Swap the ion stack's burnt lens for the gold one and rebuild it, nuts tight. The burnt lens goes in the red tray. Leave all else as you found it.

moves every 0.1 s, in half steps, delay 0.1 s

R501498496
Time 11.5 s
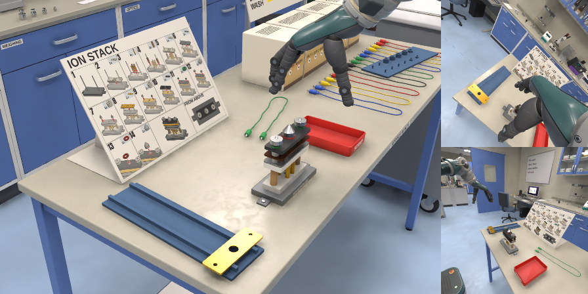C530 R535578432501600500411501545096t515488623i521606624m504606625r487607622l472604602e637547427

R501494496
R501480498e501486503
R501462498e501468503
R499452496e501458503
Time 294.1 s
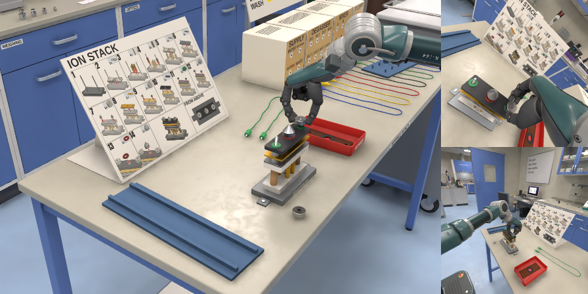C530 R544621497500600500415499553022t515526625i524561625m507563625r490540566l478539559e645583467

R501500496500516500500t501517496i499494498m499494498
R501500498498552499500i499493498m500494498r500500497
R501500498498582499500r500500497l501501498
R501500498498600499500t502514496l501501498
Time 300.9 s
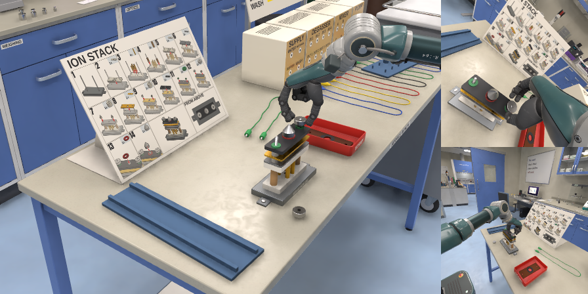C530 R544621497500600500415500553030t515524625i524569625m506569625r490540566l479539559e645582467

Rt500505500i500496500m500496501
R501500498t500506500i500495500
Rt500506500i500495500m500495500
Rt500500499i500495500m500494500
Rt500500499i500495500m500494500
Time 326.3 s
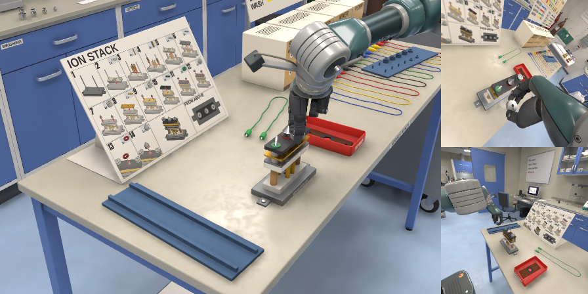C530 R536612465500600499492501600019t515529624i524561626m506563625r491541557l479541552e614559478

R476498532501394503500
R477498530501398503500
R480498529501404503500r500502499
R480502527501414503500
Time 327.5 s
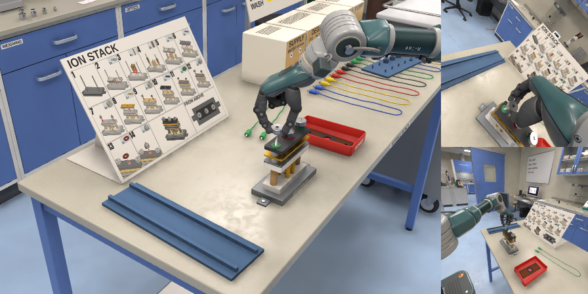C530 R529616476500600500406500533018t515529624i524560626m506563625r490543556l478542551e634575474

R503506492
R503510492
R502510494
hold
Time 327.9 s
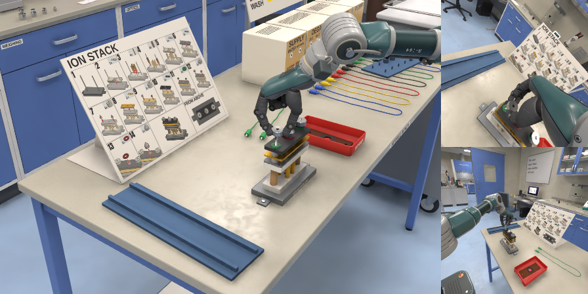C530 R529617475500600500406500534018t515529624i524560626m506563625r490543556l478542551e634576473

hold
R501508496
R501514496
R501518496
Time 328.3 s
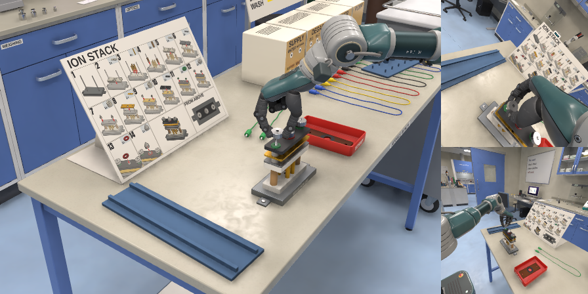C530 R529619475500600500406500534018t515529624i524560626m506563625r490543556l478542551e634576473

R501514496500506500500
R501508496500538500500
R501502496498570499500
R499500496498590499500t501516495i499492497m500490496
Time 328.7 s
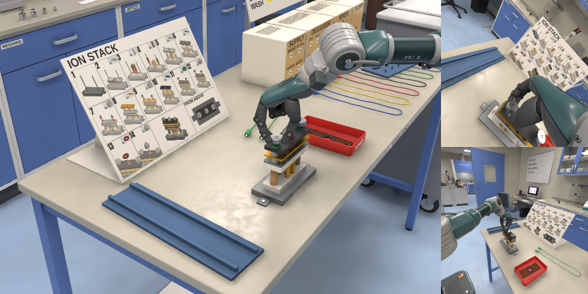C530 R529621475500600500413500550017t515530624i524560626m506564626r490543556l478542551e631574475

R499500497500602500500
R499500497500610500500
R499500497498618499500
R501500498499622497500e373446508
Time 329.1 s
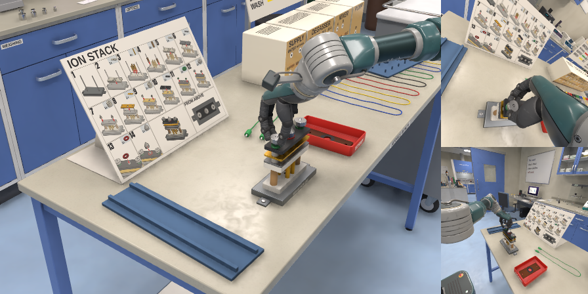C530 R528621475499600499470500595017t514530624i525560625m507564626r490543556l478542551e612565479

R500500500499624497500
R501500498501624498500e395466492
R503500499501624498500e411478489
R503498499499624497500
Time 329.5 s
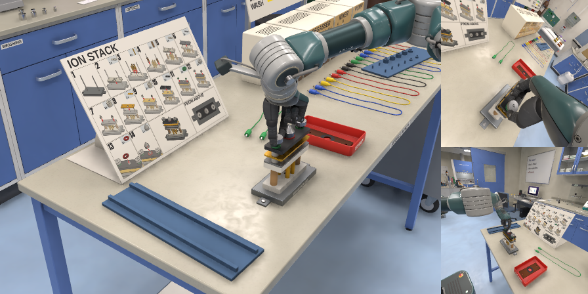C530 R528621476499600500556501583017t514530624i525560625m507564625r490543556l478542551e589557478

R503500499498624499500e448498491
R503500499498622499500t503516495i498494498
R503498497500622500500e482508498
R503500497499622502500
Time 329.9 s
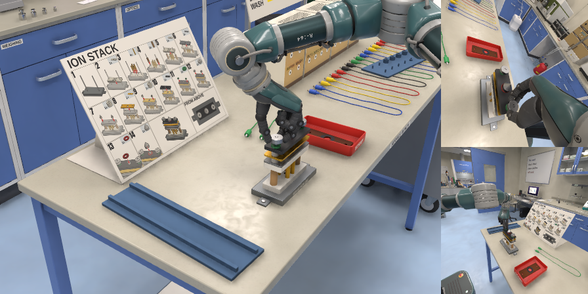C530 R529621476500600500600500507017t514530624i524560625m507564625r490543556l478542551e582558477

R503500497499622502500e519512506
R503498497497622501500
R503498497499622502500
R503498497499622502500
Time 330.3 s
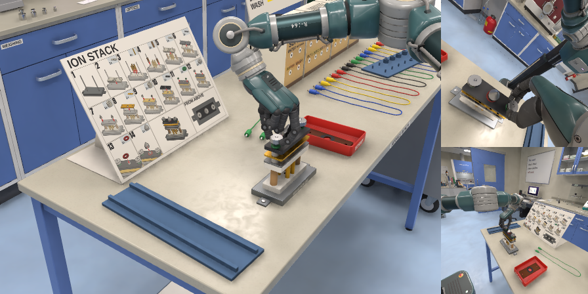C530 R529621476500600500568500427018t515530624i524560625m507564625r490543556l478542551e589561479

R501498496499622502500e588518509
R501498496499622502500
R502498494499622502500
R502498494499622502500
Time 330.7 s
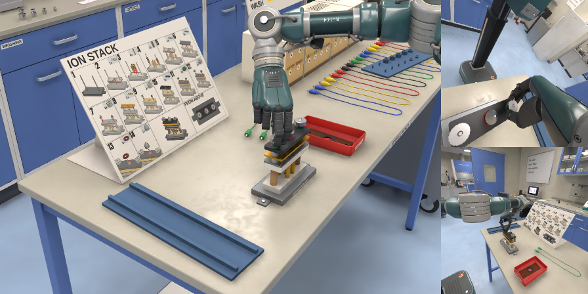C530 R530622476501600500485500401018t515530624i524560625m507564625r490543556l478542551e609565480

R502498494499618502500
R502498494502612501500
R500498494502604501500
R499498496501596503500t504516496i499492498m499489496
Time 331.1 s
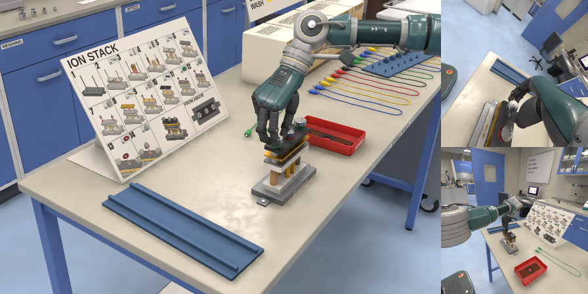C530 R529622475501600499416501446018t514530624i524560625m507564625r490543556l478542551e629573476

R499498496501580503500
R499498496501546503500
hold
hold
